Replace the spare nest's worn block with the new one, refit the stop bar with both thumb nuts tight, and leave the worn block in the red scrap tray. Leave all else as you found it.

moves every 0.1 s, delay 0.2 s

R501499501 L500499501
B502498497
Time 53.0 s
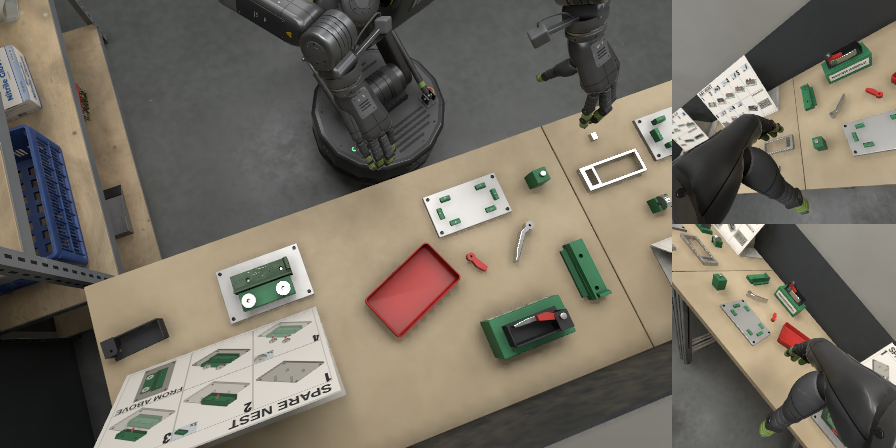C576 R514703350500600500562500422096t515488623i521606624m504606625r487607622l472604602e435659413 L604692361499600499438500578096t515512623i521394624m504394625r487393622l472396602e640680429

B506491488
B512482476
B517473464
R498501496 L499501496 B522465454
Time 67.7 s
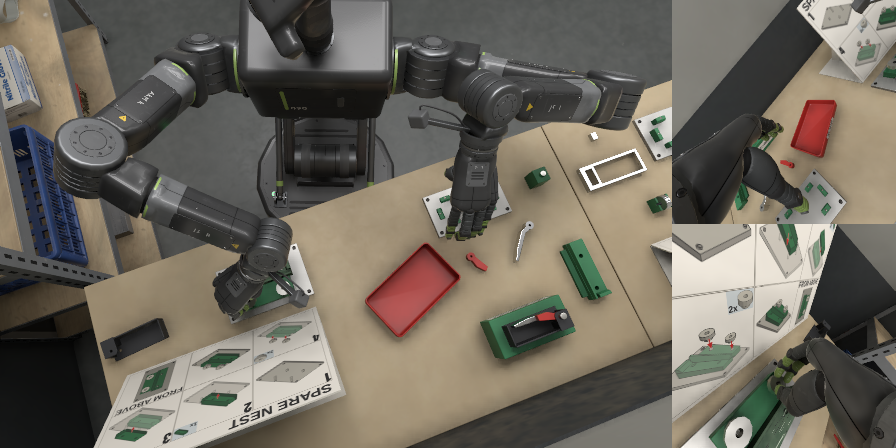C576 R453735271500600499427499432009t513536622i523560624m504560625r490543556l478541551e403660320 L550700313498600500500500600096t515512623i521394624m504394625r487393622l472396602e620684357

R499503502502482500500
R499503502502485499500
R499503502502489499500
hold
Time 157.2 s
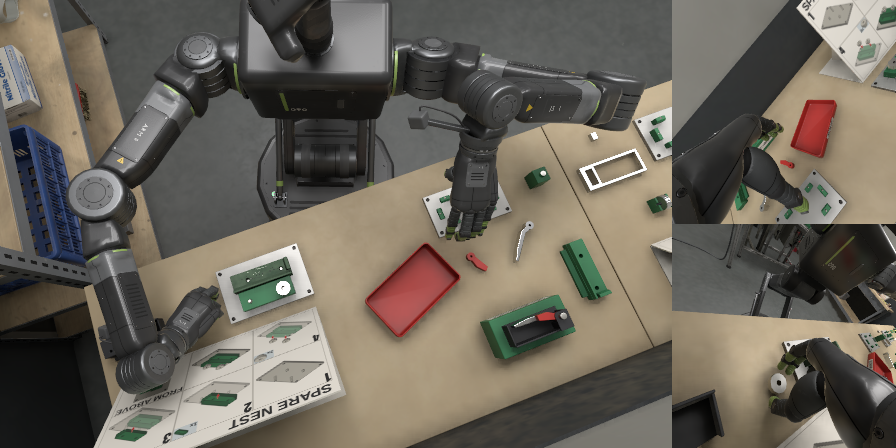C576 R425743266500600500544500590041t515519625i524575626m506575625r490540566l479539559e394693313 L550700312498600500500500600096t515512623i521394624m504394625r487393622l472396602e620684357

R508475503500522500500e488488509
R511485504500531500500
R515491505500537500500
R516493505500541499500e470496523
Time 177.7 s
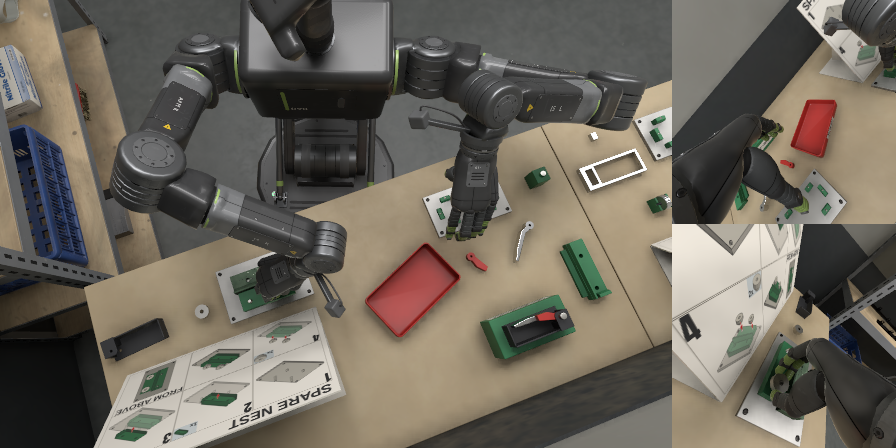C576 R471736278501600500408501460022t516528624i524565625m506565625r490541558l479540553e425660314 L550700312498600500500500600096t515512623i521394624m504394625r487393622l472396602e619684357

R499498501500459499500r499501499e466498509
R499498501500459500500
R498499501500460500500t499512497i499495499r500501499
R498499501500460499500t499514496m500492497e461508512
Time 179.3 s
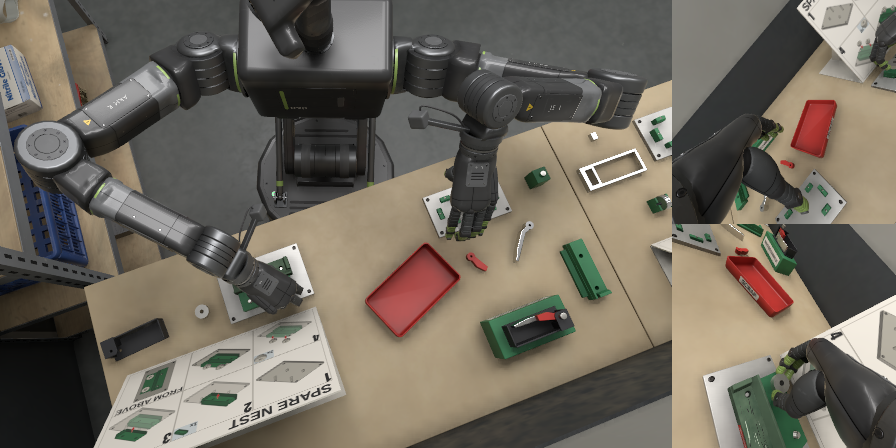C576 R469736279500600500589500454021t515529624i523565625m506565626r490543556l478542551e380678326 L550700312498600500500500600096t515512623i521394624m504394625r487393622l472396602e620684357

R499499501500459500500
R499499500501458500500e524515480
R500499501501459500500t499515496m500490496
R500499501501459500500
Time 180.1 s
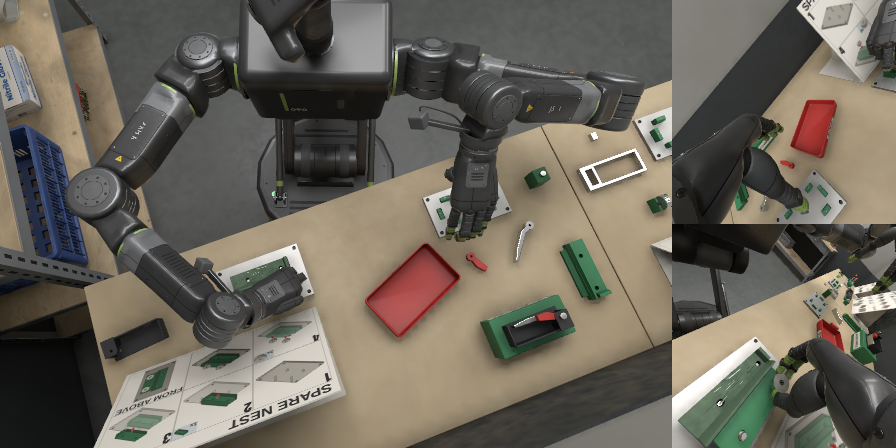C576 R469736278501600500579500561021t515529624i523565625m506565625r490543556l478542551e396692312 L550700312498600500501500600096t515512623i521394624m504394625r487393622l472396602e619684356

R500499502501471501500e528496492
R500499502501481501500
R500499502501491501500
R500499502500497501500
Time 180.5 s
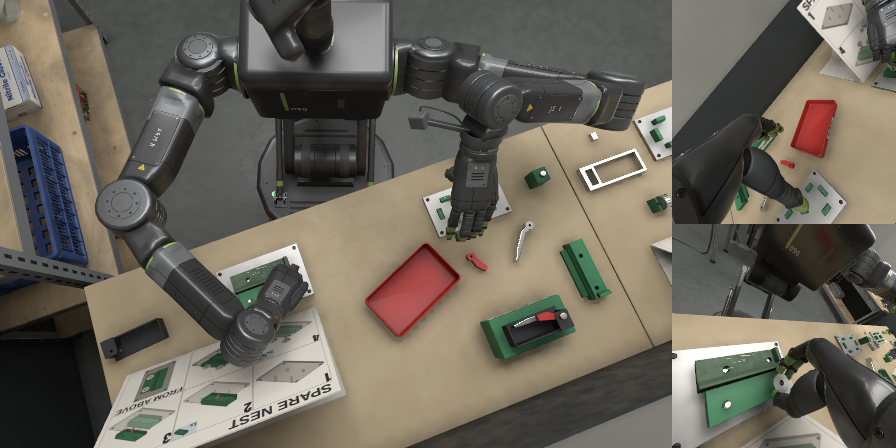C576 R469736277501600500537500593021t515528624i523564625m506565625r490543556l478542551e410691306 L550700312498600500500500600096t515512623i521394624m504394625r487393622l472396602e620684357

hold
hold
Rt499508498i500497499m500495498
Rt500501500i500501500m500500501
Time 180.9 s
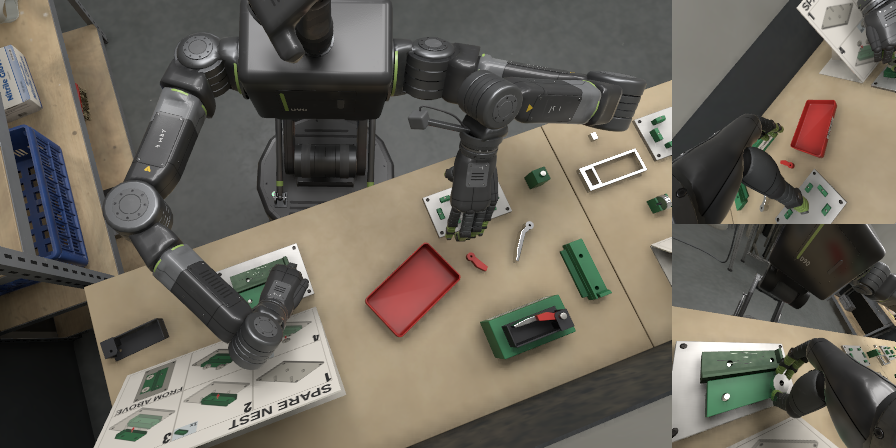C576 R469736277500600500532500595021t515528624i523564625m506565625r490543556l478542551e411691306 L550700312498600500500500600096t515512623i521394624m504394625r487393622l472396602e619684357

Rt500499500m500501500
R499499501t500499500i500502500m500502500
R499499501t499499499i500502500m500502499
Rt499498500i500503500m500503500
Rt499492500i500508501m500509500r500499504l501498502
Rl501498503
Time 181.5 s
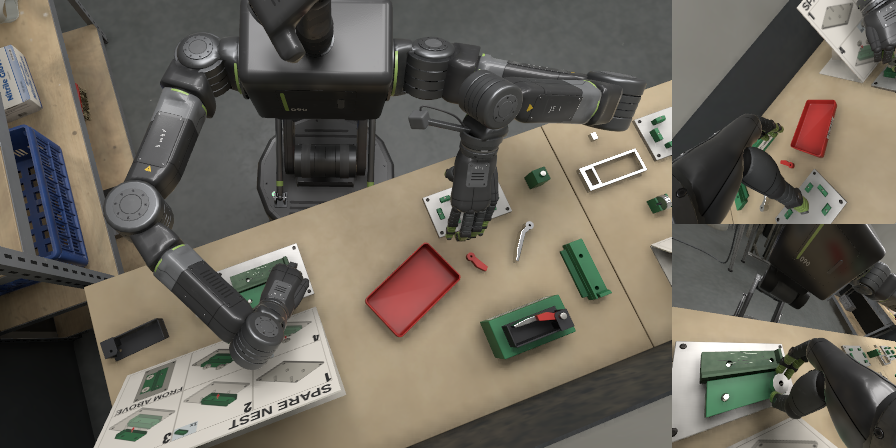C576 R469736277500600500532500595027t515525624i524567625m506567625r490543556l478542551e412691306 L550700312498600500500500600096t515512623i521394624m504394625r487393622l472396602e620684357

Rt500495500i500507501m500505500r500497504l500498506
Rt500499500i501508501r500499505
Ri501509501r500499505
Ri501510501r500500504l501500502
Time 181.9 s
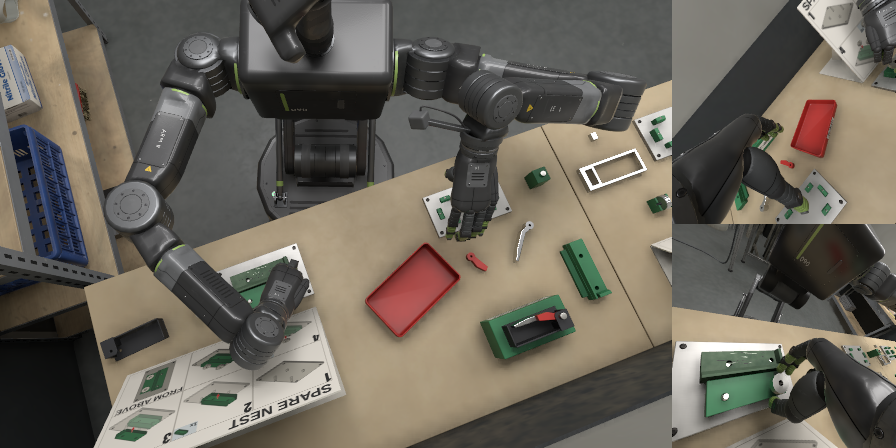C576 R469736277500600500532500595039t515518624i523569625m506575625r490540561l478539556e412691306 L550700312498600500500500600096t515512623i521394624m504394625r487393622l472396602e620684357

R499499502500504500500i501511501
R499497502500512500500i501511501l500500502
R498497502500524500500i501511501r500500501l500500501
R498498502500538500500i501504500e466498512
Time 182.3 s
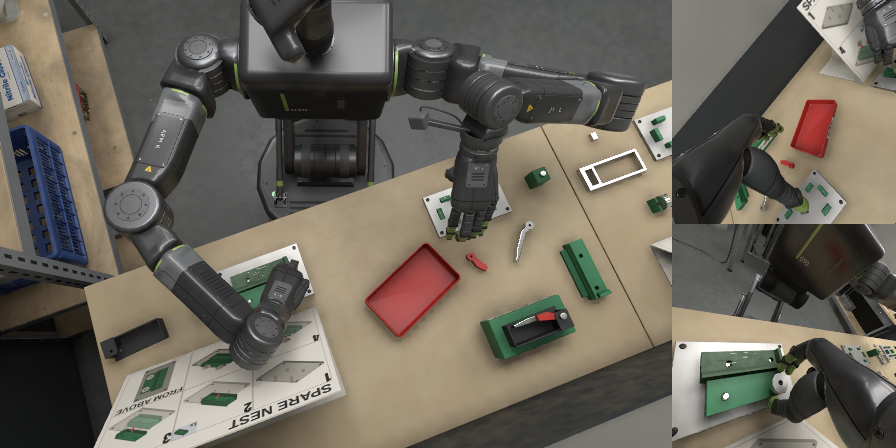C576 R469735277500600500536500593041t515518624i523573625m506575625r490540565l479539559e410691307 L550700312498600500500500600096t515512623i521394624m504394625r487393622l472396602e619684357

R498499501500547500500i500496500
R499498501500551499500i500494500e456493521
R499498500499551499500
R499498501499551499500
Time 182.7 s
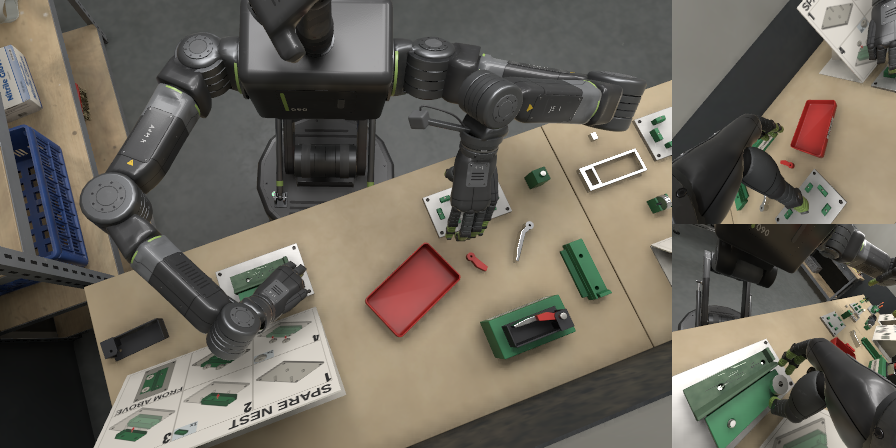C576 R469735278499600500572501569044t515518624i524580626m506575625r490540566l479539559e399690311 L550700312498600500501500600096t515512623i521394624m504394625r487393622l472396602e619684357

R499499501500551500500e469481525
R500499501500551499500
R500498501499547499500e489465521
R500498501499542499500
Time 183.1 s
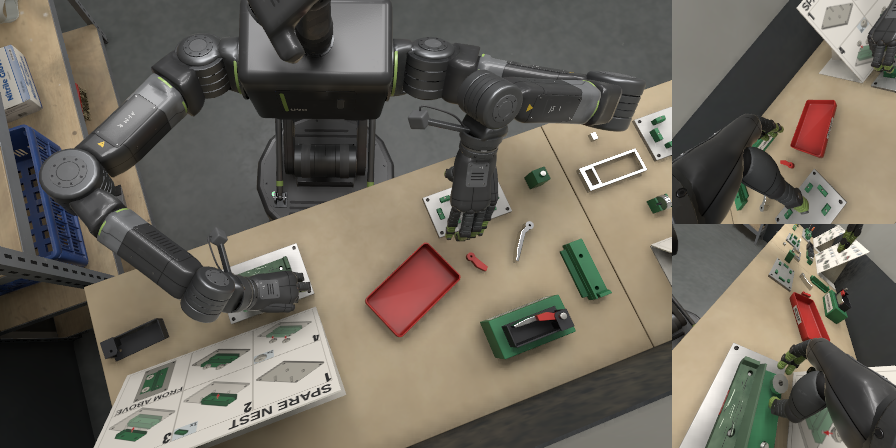C576 R469735278499600501600501504042t514518624i524576626m506575625r490540566l479539559e384685320 L550700312498600500500500600096t515512623i521394624m504394625r487393622l472396602e619684357

R499498501500538500500e506458514
R500500501500536500500
R500498501500536500500e513473505
R500499502500537500500e508495496
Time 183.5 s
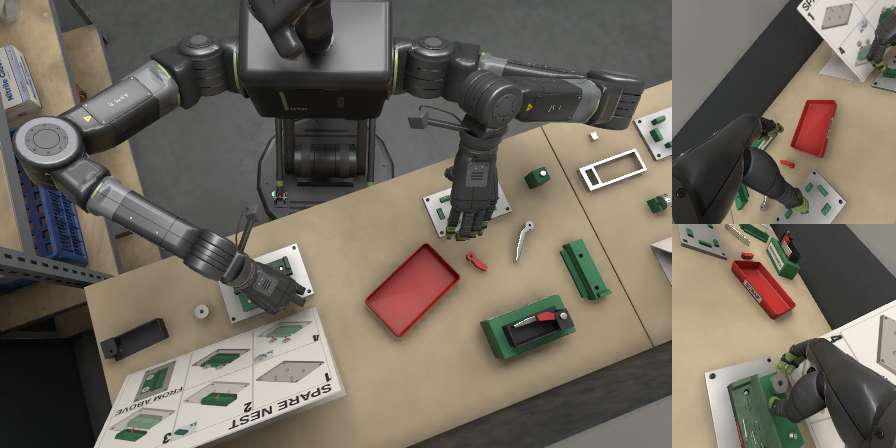C576 R469735279500600501585501447042t514518624i524576626m506575625r490540566l479539559e382671327 L550700313498600500500500600096t515512623i521394624m504394625r487393622l472396602e620684357

R499499501500541500500e511505489
R500499500499547500500
R500499500499551500500
R501497500499551500500e544482484
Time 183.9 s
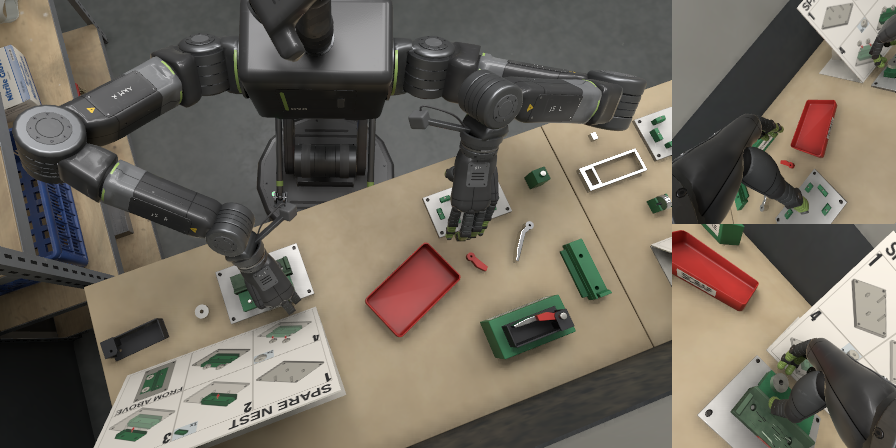C576 R470735279500600501546501411042t514518624i524576626m506575625r490540566l479539559e387665327 L550700312498600500500500600096t515512623i521394624m504394625r487393622l472396602e620684357

R500498500500551500500
R500499501500551501500e550489485
R499500501501552501500
R499499501501552501500e547498488
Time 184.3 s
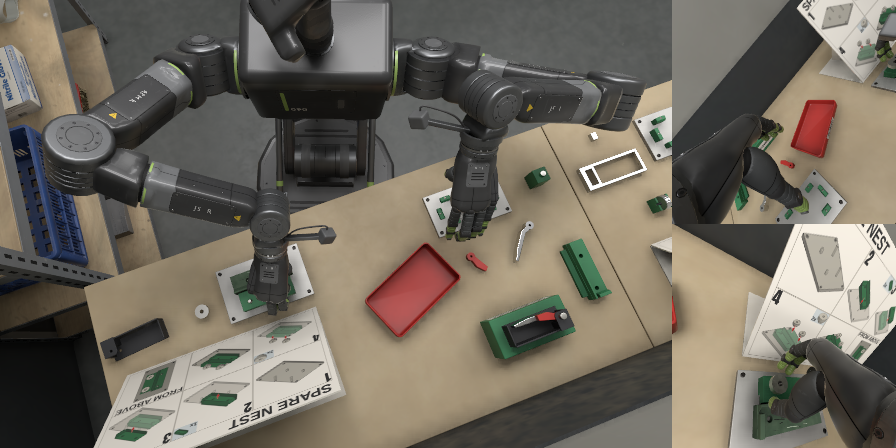C576 R470735278501600500469500405042t514518624i524576626m506575625r490540566l479539559e407659319 L550700312498600500500500600096t515512623i521394624m504394625r487393622l472396602e619684357

R499499501501551500500
R499499502500552500500e538505491
R499499502500551500500e535505493
R499499501501550501500
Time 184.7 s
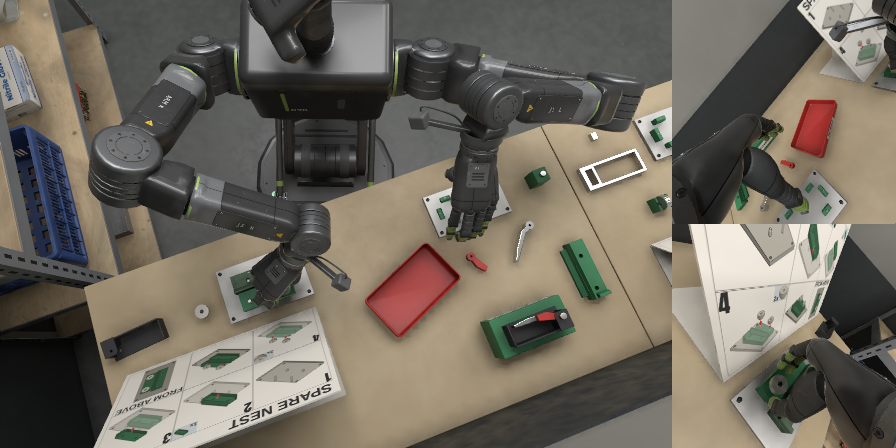C576 R471735278501600500419501442042t514518624i524576626m506575625r490540566l479539559e420659315 L550700312498600500500500600096t515512623i521394624m504394625r487393622l472396602e619684356

R499501501501541500500
R499504501500529500500
R499503501500515500500e508504498
R499501501500506500500
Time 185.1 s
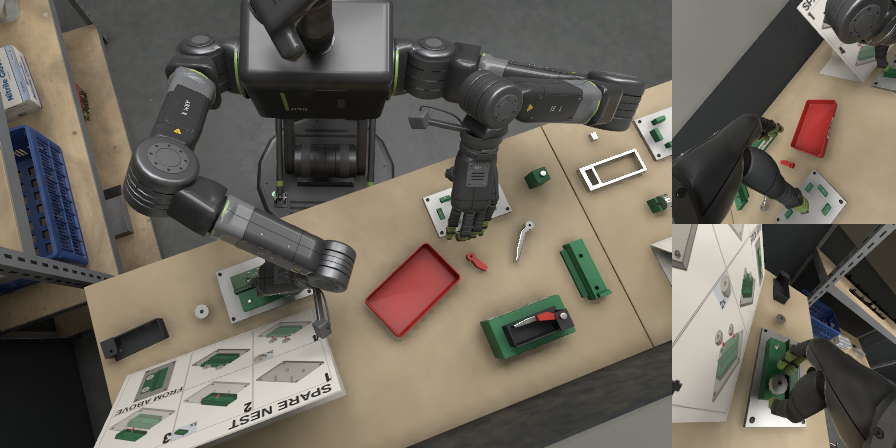C576 R471735277500600500400500509042t514518624i524576626m506575625r490540566l479539559e432664312 L550700312498600500500500600096t515512623i521394624m504394625r487393622l472396602e619684356

hold
hold
hold
Rt501504500i500494500m500496500
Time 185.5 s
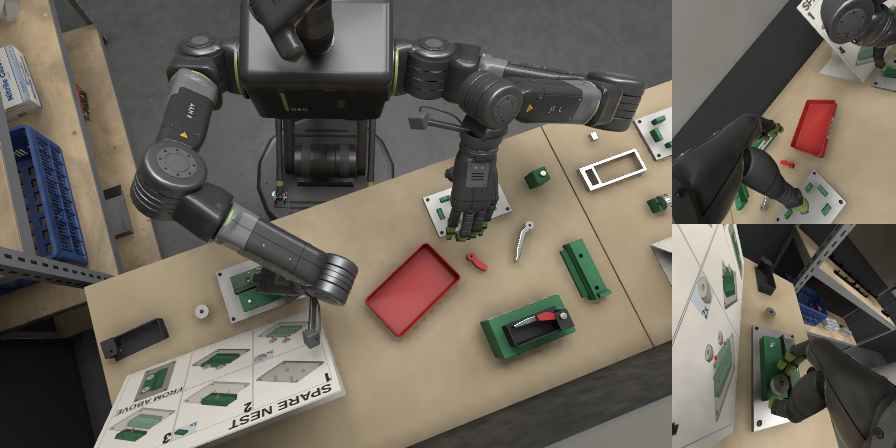C576 R470736277500600500402500519042t514518624i524576626m507575625r490540566l479539559e433664312 L550700312498600500500500600096t515512623i521394624m504394625r487393622l472396602e619684356

Rt501505500m500495500
Ri500494500m500495500
Rt500504500i500493500m500495500
Rt500504500i500493500m500495500
Rt500504500i499493499m500495500
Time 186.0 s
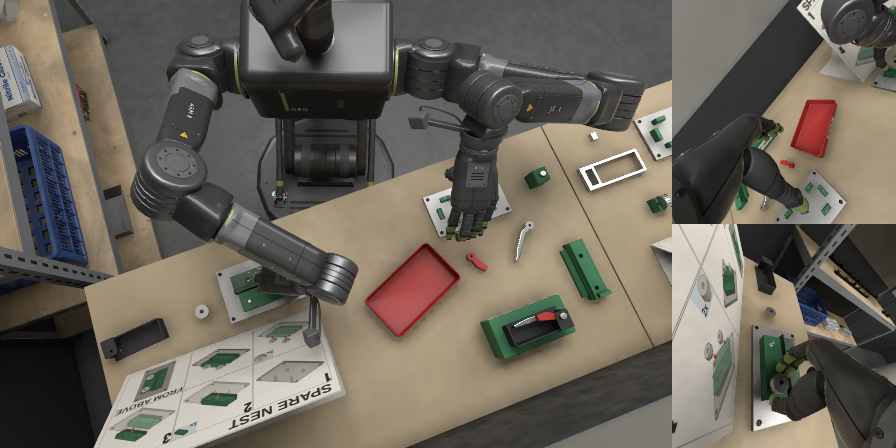C576 R470736277500600500402500519032t515523624i524570626m507570625r490540566l479539559e433664312 L550700312498600500500500600096t515512623i521394624m504394625r487393622l472396602e619684356

Rt500505500i499498499m500495500
Rt500502500i499497500m500499500
Rt500508498i499494499m500497499r500500499l500500499
Rt501514496i499491497m499495497r500500497l500500497
Rt501515496i499491497m499493497l501500497
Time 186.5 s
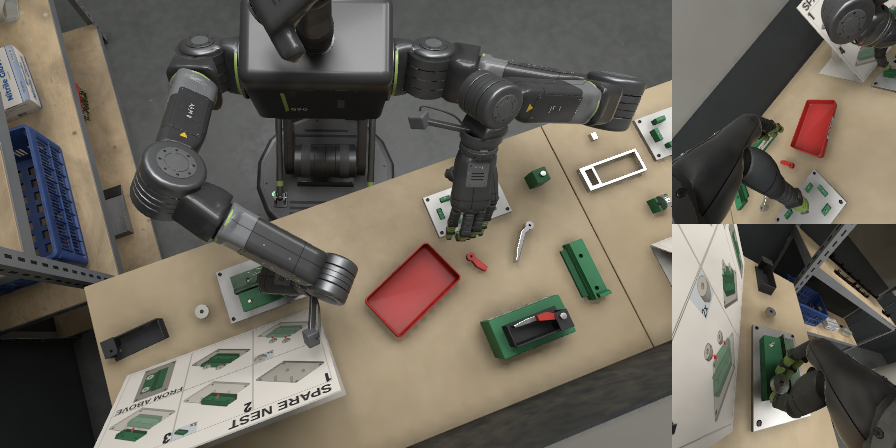C576 R470736277500600500402500519024t515525625i524564626m507565626r490540566l479539559e433664312 L550700312498600500500500600096t515512623i521394624m504394625r487393622l472396602e619684356

Rt501516496i499489497m499492497r500500497
Rr500500497l501501498
Rt501516495l500500498
Rt501517495r500500497l500500498
Rl500500498
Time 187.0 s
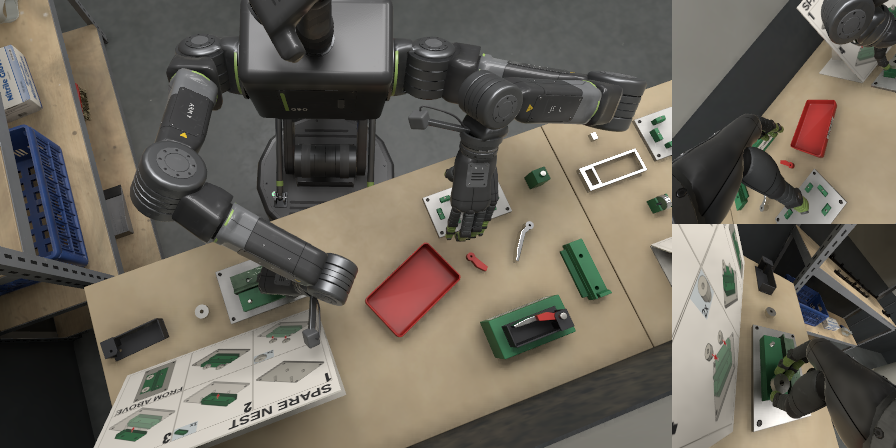C576 R470736277500600500402500519021t515527624i525563626m506564625r490540561l479540555e433664312 L550700312498600500500500600096t515512623i521394624m504394625r487393622l472396602e619684356

R499499501500494500500t501518495m500492497r500501497l500501498
R499498501500485500500l500501498
R499498501500475500500
R499498501500466499500r500501498l500501499
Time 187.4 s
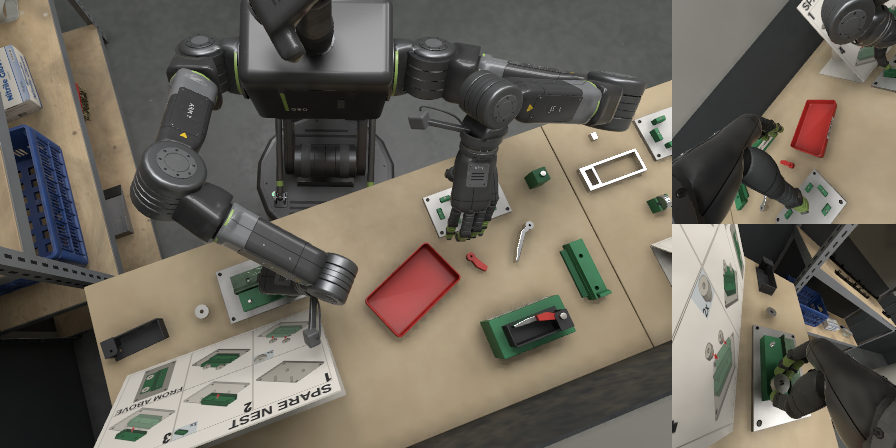C576 R470736277500600500401500513021t515527624i525563626m506564625r490541558l479540553e432663312 L550700312498600500500500600096t515512623i521394624m504394625r487393622l472396602e619684357

R499498501500461499500
R499498501500459500500e480489508
R499498501499459500500r499502499l500501499
R499498501499459500500
